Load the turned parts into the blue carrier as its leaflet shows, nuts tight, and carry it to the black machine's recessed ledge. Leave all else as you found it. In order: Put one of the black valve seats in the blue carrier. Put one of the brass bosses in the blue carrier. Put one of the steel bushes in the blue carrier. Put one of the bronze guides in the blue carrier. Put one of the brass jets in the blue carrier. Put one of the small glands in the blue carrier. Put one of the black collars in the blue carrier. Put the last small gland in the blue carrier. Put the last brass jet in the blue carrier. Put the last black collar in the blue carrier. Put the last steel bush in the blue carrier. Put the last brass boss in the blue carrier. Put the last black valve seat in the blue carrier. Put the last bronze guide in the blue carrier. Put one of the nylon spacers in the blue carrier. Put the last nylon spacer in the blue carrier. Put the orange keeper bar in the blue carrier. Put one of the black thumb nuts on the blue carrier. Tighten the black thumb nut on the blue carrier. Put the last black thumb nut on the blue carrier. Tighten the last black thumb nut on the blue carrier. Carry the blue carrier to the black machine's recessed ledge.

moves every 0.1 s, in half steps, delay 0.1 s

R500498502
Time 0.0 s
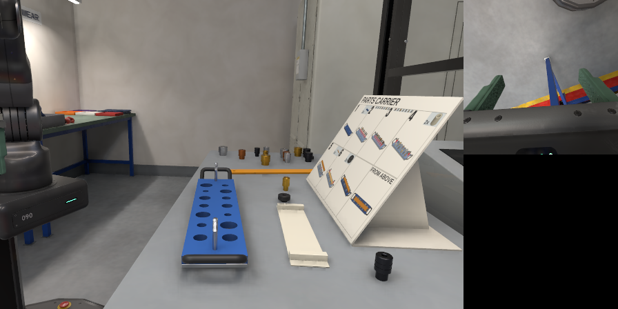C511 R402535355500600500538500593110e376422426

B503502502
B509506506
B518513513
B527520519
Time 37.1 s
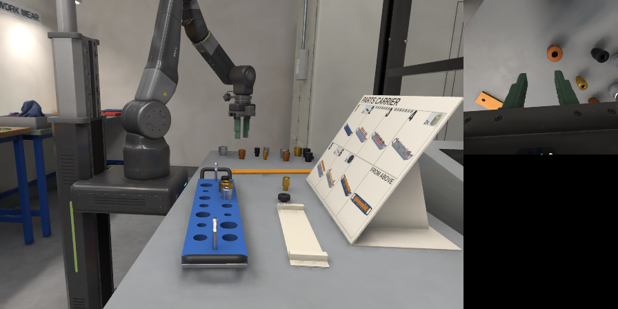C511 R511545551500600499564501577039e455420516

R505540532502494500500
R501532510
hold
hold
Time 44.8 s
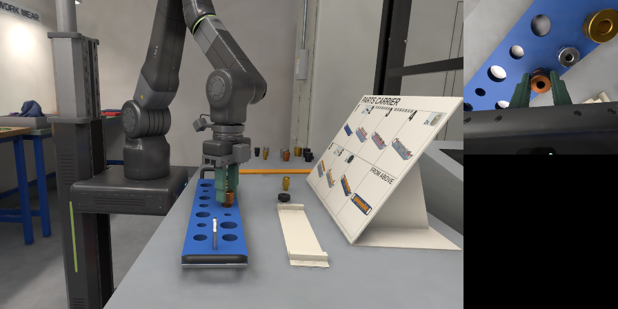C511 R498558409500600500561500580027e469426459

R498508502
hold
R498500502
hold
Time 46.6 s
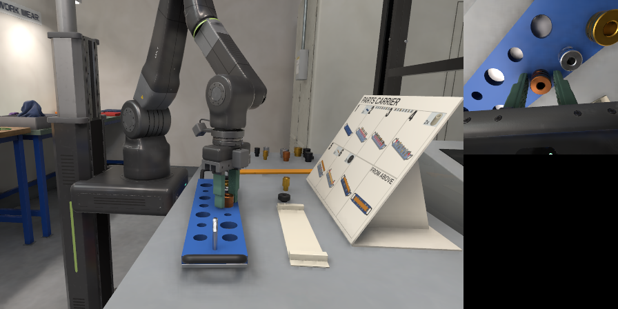C511 R498561410500600500560500580036e470428458

R500484502
R501460504
R510440515
R525430533
R542442552
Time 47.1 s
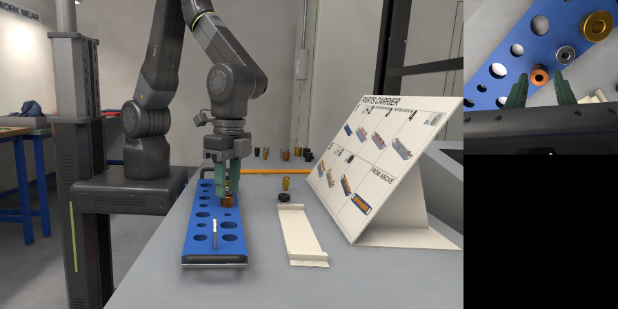C511 R499553411500600500560500580036e467425462

R559468568
R569490579
R571498582
R569500583
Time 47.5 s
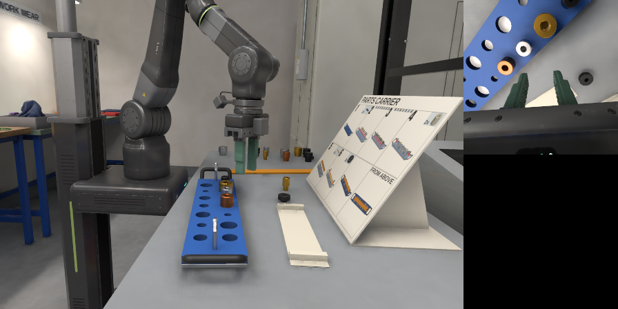C511 R511545424500600499560501580036e465422472

R569500581
R569500581
R571500580
R564506575
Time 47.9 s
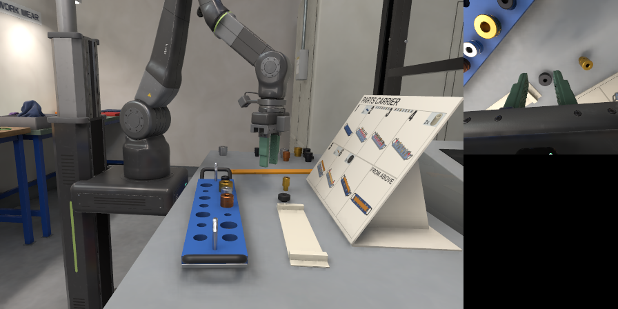C511 R524545439500600499560501580036e471422479

R554518563
R537530545
R522536523
R507528509
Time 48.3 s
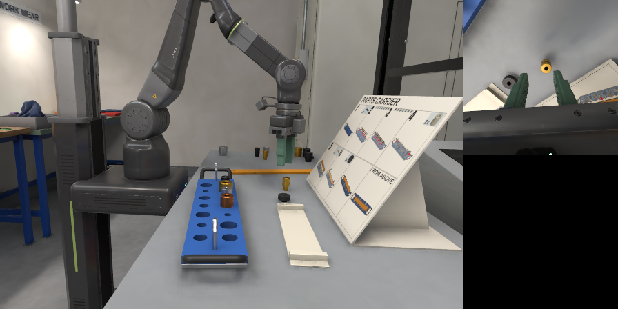C511 R537549455500600499560501580036e478425484

R500512502
hold
hold
hold
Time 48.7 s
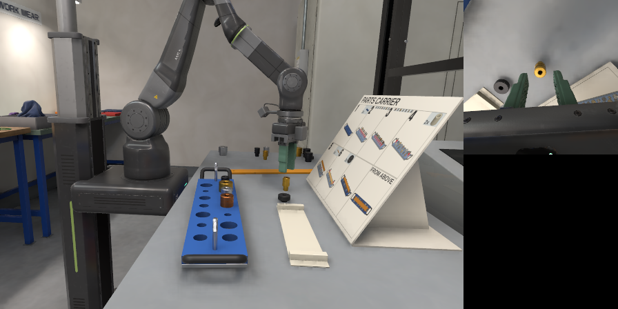C511 R538553456500600500560500580036e481427484

hold
R496500501
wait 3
R500520498
R500542498
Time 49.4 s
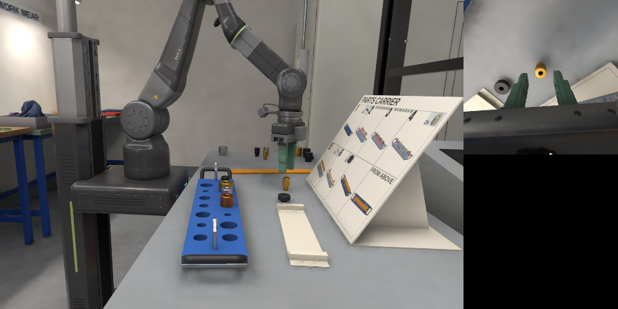C511 R538553456500600500560500580036e481426483

R500546500
R498534500
R498518500
hold
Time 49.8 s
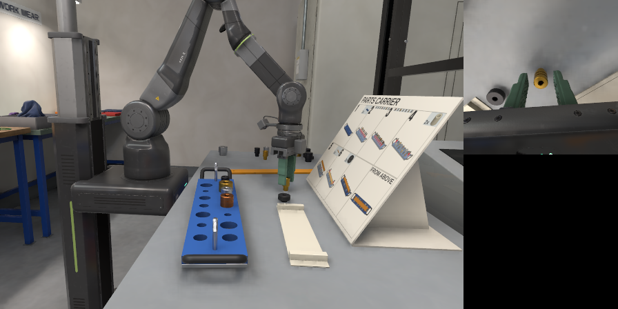C511 R538562456500600500560500580036e487430482

hold
hold
R498498502500500500463
hold
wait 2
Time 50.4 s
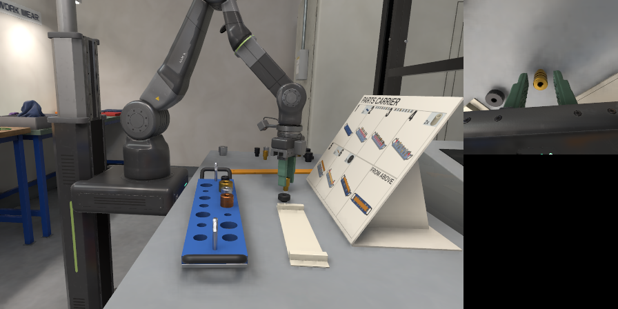C511 R539562456500600500560500580036e488430482

hold
hold
R498486498
R496462499
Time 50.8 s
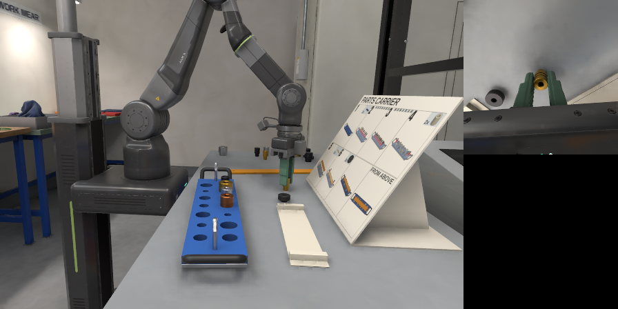C511 R539562456500600500560500580019e488430482

R490440489
R478426473
R464436449
R449462429
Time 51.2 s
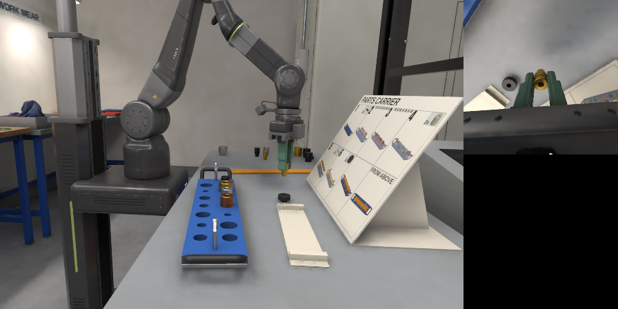C511 R535549451500600500560500580019e479426482

R441486416
R438496412
R438498412
R438500414
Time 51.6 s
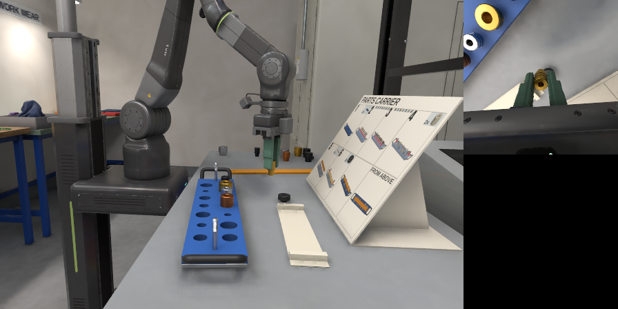C511 R523546433500600500560499580019e472423476

R438500414498502500500
R438500414
R438500414
R440500414
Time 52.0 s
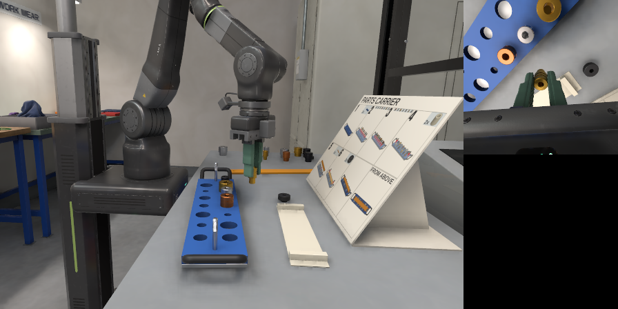C511 R510546415501600500561500579019e468424468

R446508421
R454524434
R467536456
R483538480
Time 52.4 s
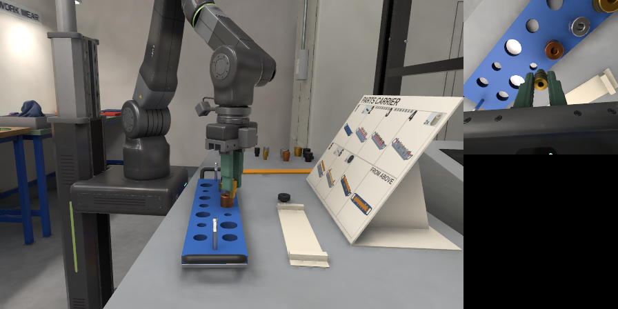C511 R499550399500600500561500579019e467426458

R495528495
R498512500
hold
hold
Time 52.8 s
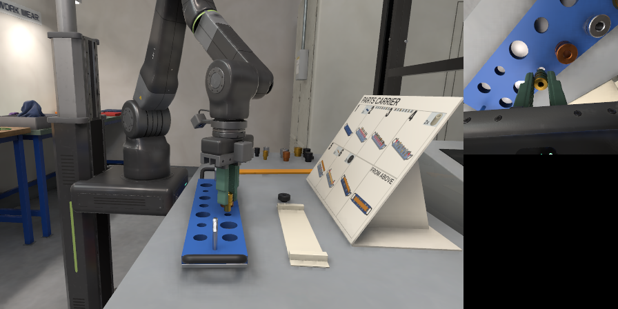C511 R498555397500600500561500580019e469429454

hold
hold
hold
R500498502
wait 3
R500502502
R500506502
R500508502
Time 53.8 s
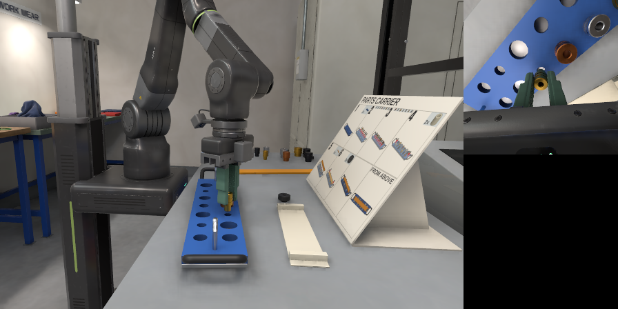C511 R498555397500600500561500579019e469429453

R498508502
R498508502
R498508502
R500508502
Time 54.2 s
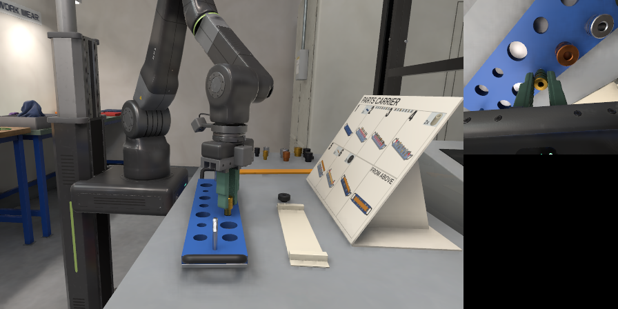C511 R498557397500600500561500579019e470429452

R498508502
R498506502
R498506502
R498506502
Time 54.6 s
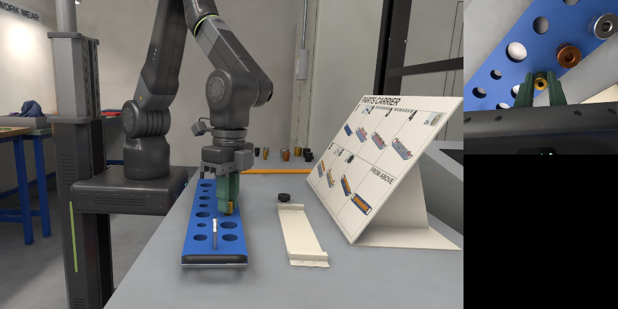C511 R499559397500600500561500580019e471430451

hold
hold
hold
R498498502500500500529
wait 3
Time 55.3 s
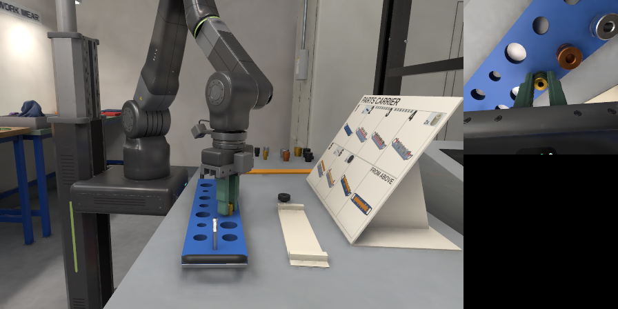C511 R499560397500600499561500580019e471431451

hold
hold
R500490502
R500466502
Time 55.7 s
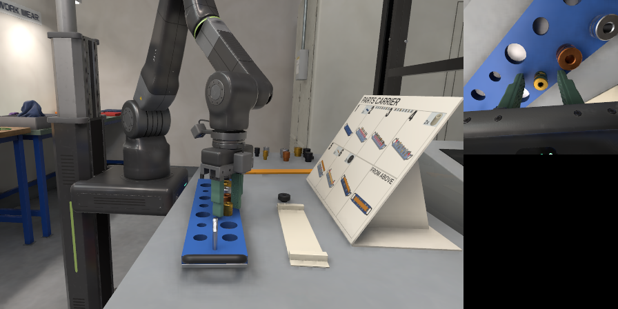C511 R498560397500600500561500579048e471431451

R500444512
R497428537
R495432563
R495458588
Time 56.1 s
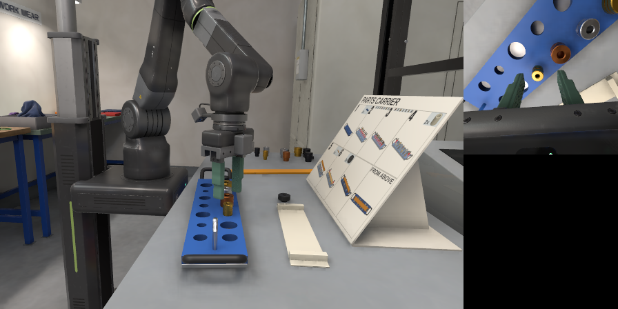C511 R498550400500600499561500579048e466426458

R495484602
R496496608
R496498608502498500500
R496500608
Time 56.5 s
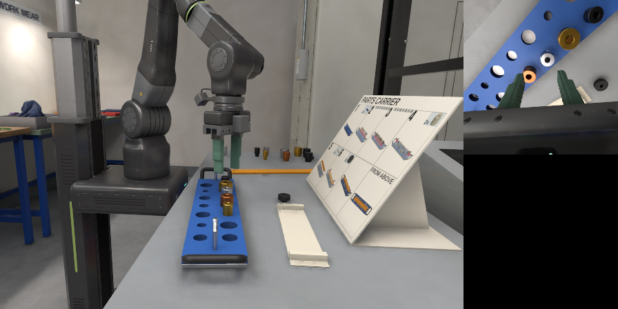C511 R498544421500600499561501579048e458419473

R496500608
R496500610
R496500610
R494500608502498500500
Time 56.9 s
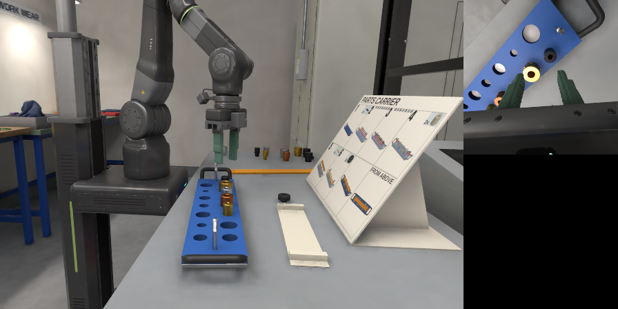C511 R497544441500600499560500580048e450416485

R496500608
R496500608
R498500608
R498498609
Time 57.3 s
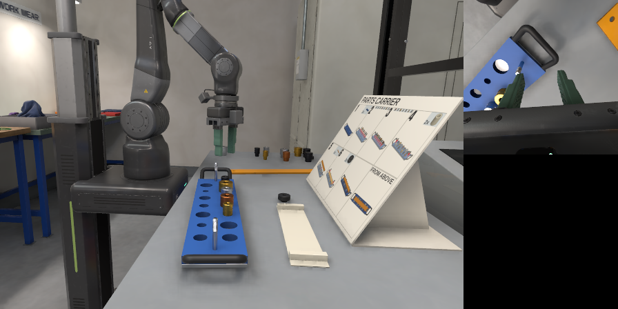C511 R496544467500600499559501580048e441415492

R496500610502498500500
R496500608
R498500608
R498500609
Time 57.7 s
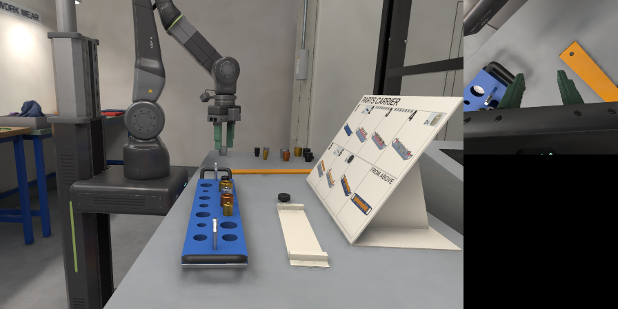C511 R495544490500600499559501581048e435415493

R498500609
R498498609502498502500
R498500609
R498500609
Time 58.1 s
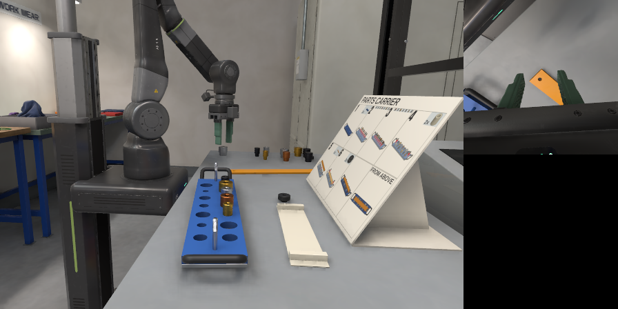C511 R494544513500600499558501581048e437415495

R498500609
R498500609
R498500609502498500500
R498500609
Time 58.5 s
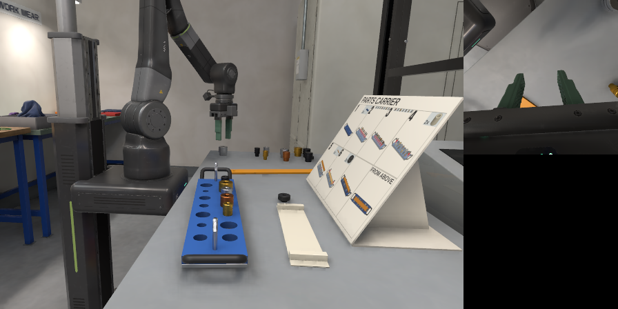C511 R493544536500600499558501581048e442416503

R498500609
R498500609
R497506604
R499522587
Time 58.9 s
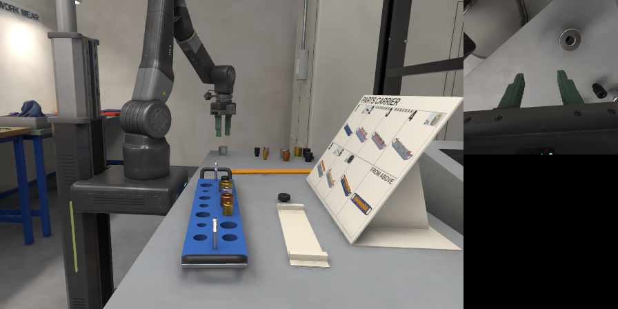C511 R492544560500600499557501582048e447418516

R499534563
R501540532
R500532512
R500518502
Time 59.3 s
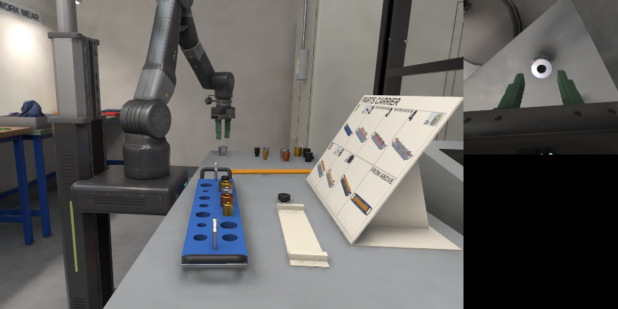C511 R492550574500600499557501582048e451422528

hold
hold
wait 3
R499500496
hold
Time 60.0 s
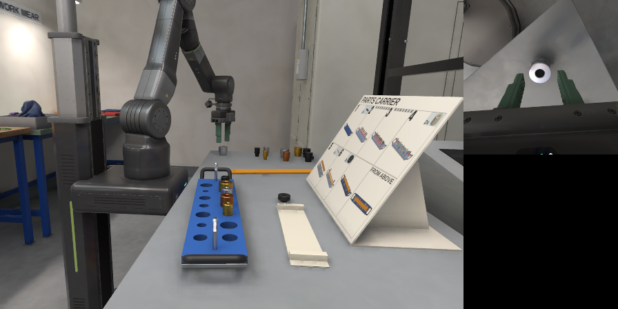C511 R492553574500600500557500582048e452423530

R499498496
hold
hold
R502522498500498500500
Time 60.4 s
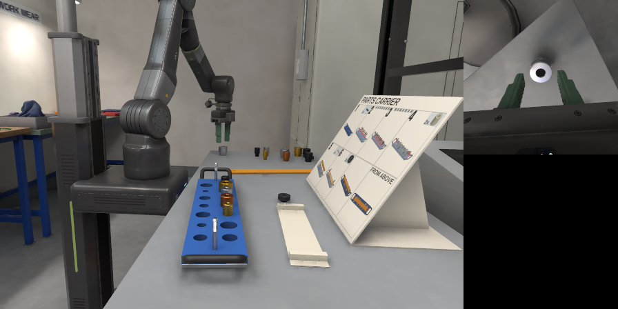C511 R492553574500600500557500582048e452423530

R501542496
R501546496
R499534496
R500518498
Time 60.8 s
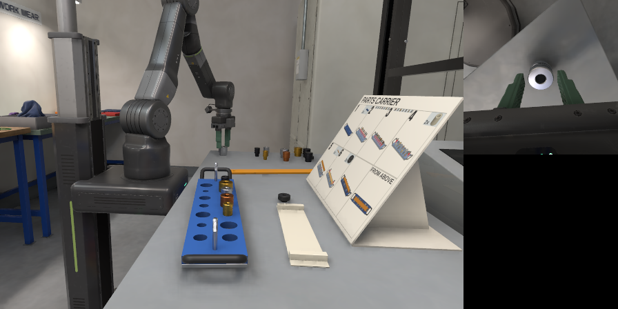C511 R492560574500600499557500582048e454426535

R500506498
hold
hold
R500498500500500500460
R500498500500500500460
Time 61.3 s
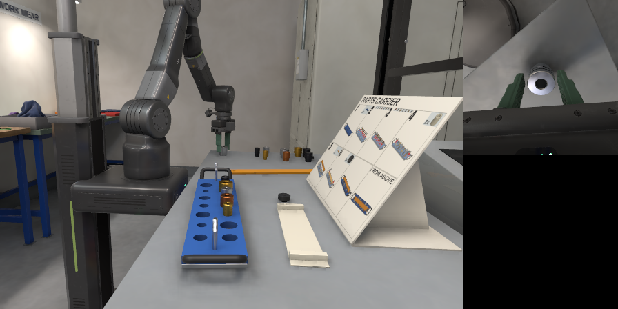C511 R492562573500600500557500582048e456427537

R500500498500500500460
hold
hold
R500498498502500500490
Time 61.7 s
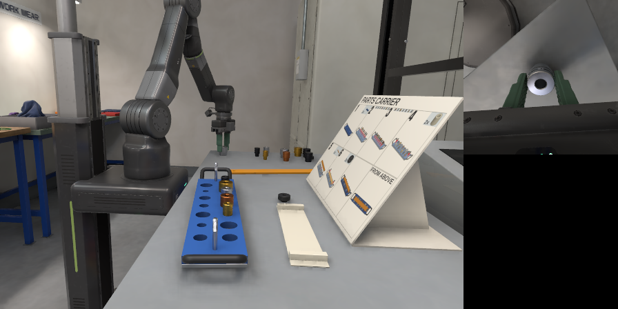C511 R492562574500600499557501582037e456427537

R500494498500500500490
R500472500500500500490
R500446500
R499420492
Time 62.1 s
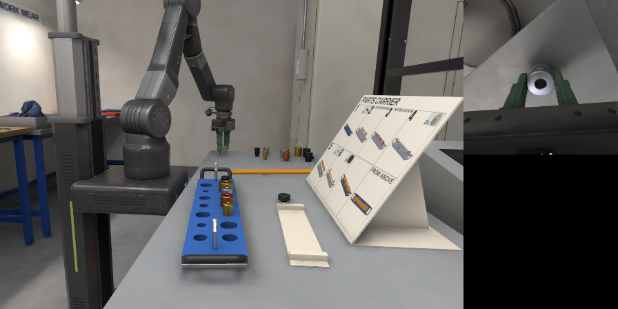C511 R492560574500600499557501582037e455426535

R499406480
R501414453
R503436425
R503466402
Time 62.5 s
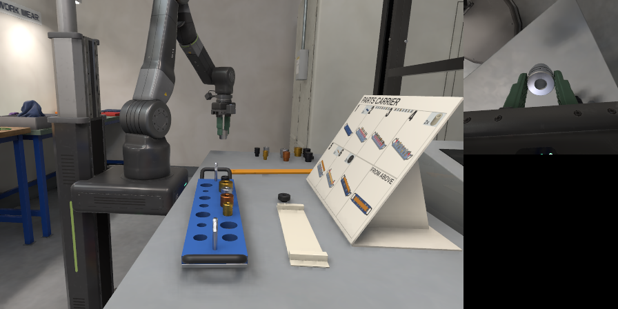C511 R492543569500600500556500583037e448419520

R502488392
R504498390
R504498390
R504500390
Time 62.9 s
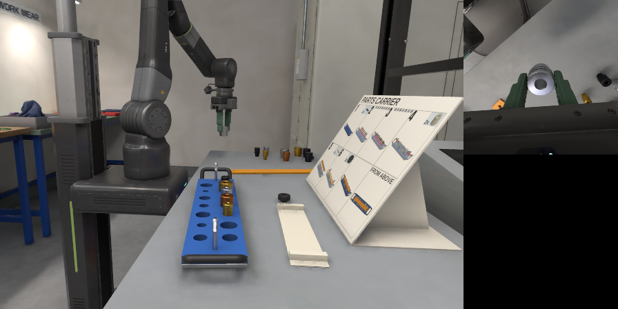C511 R493538547500600500557500582037e442416504

R504500390
R504500390
R503500388
R503500388
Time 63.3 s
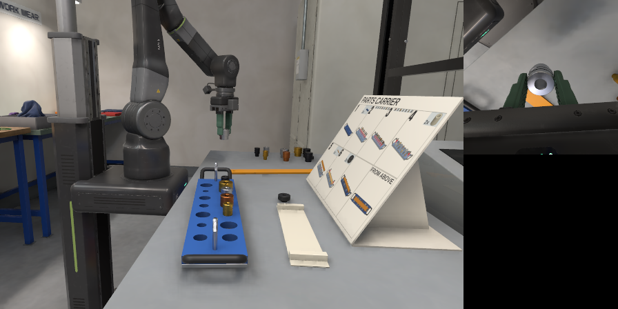C511 R494538527500600500557500582037e435415494

R504498390498498500500
R504500390
R504500390
R504500390
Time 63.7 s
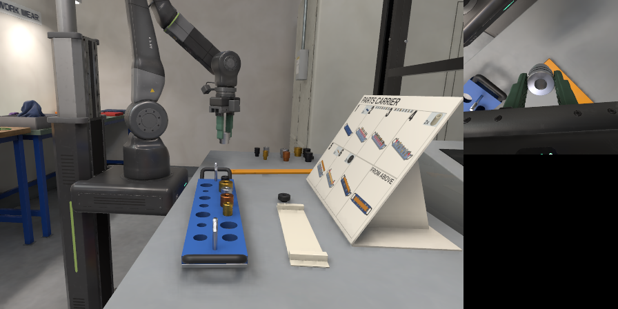C511 R495538500500600501556500583037e430415491

R504500390
R506500390
R506500390
R506500390
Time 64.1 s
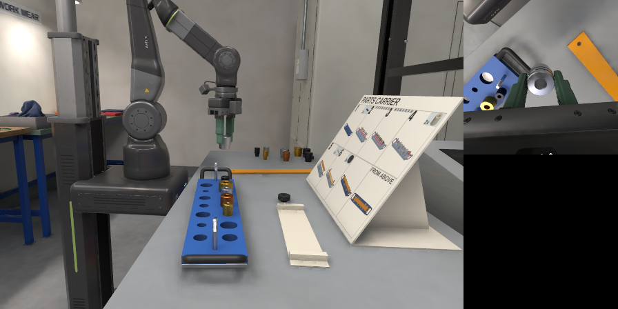C511 R495538477500600501556500583037e432415493

R503500388
R503498388
R506498390
R506500390498498500500
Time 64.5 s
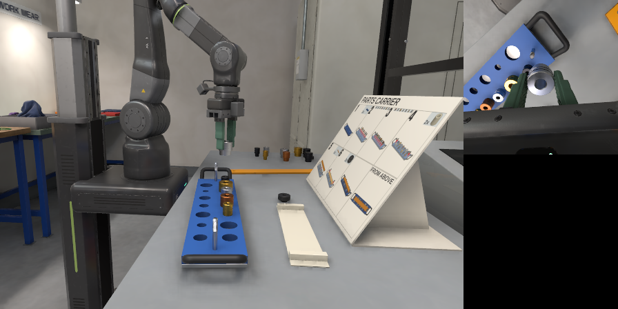C511 R496538454500600501556500583037e441415490

R504500390
R504500390
R504500390
R504500390
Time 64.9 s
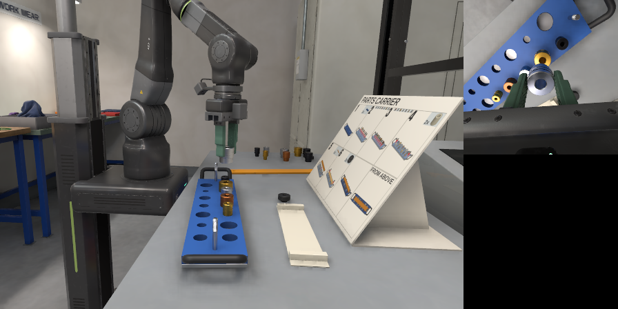C511 R497538430500600500555500583037e451417480

R504500390
R504500390
R504502390
R504512394
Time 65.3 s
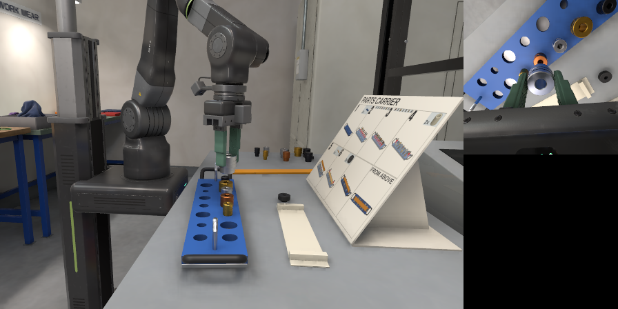C511 R498538407500600500555500583037e459421467

R503528402
R501550429
R502564459
R502558484
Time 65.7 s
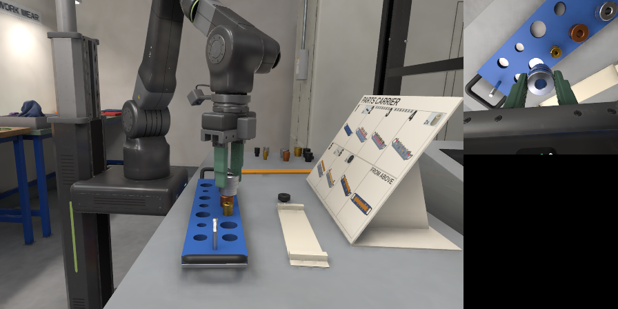C511 R499545386500600500555500583037e467429452

R499544496
R498524502
hold
hold
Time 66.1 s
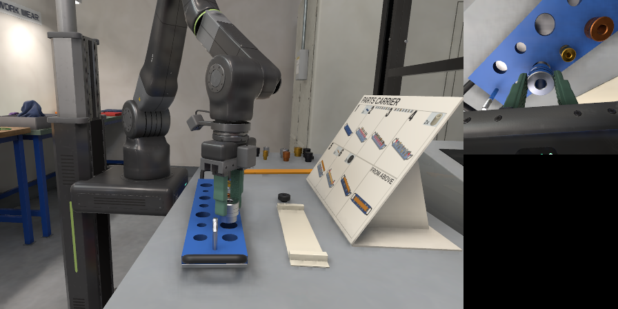C511 R499555384500600500555500583037e471433446

hold
hold
hold
R499496504
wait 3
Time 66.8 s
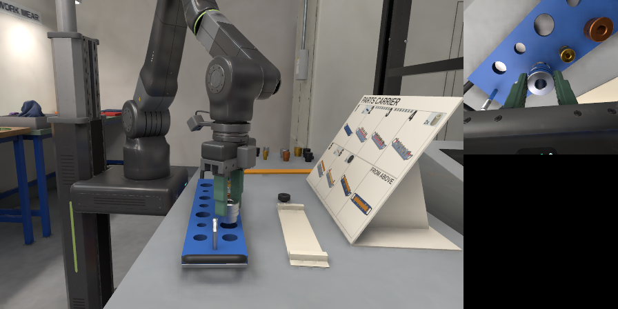C511 R499555384500600500555500583037e471433446

R498500502
R498504502
R498508502
R498508502
R498506502
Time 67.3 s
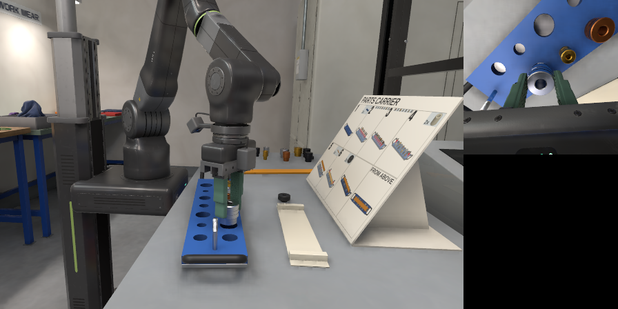C511 R499556385500600500555500583037e471433446

R498506500
R498506500
R500510500
R500498500
